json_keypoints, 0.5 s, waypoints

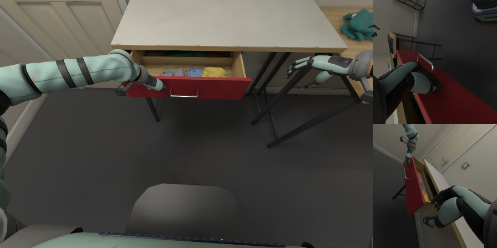R 515 -316 917, 19 21 -96, 64 71 28, 34, tips 12 16 104, 18 63 105, 3 63 105. L 582 155 779, 51 15 -85, 10 97 23, 0, tips 11 -43 102, 18 -38 104, 3 -42 104. Base. Head 3 50. Camera 191 3 1244, 44 3 -90, 5 -100 -1
{"right": {"points": [492.2, -341.3, 1032.2, 497.5, -335.6, 909.4, 532.1, -296.9, 924.6], "thumb": [12.3, 16.1, 104.5], "index": [18.1, 62.9, 105.3], "middle": [2.9, 62.7, 105.4]}, "left": {"points": [521.2, 137.6, 881.1, 582.9, 164.9, 781.4, 580.9, 145.5, 776.9], "thumb": [10.8, -42.7, 101.8], "index": [17.6, -37.6, 103.8], "middle": [3.1, -41.8, 103.8]}, "base": [0.0, 0.0, 0.000], "head": [0.051, 0.872]}

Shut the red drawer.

{"right": {"points": [492.3, -341.3, 1032.1, 497.5, -335.4, 909.4, 532.1, -296.8, 924.6], "thumb": [12.6, 16.7, 104.5], "index": [18.1, 62.3, 105.3], "middle": [3.0, 62.3, 105.4]}, "left": {"points": [587.7, 139.5, 874.8, 657.9, 166.9, 780.9, 656.5, 147.5, 776.3], "thumb": [17.1, -69.2, 84.1], "index": [15.1, -19.9, 92.4], "middle": [4.3, -32.2, 98.4]}, "base": [-0.2, 0.0, 0.000]}
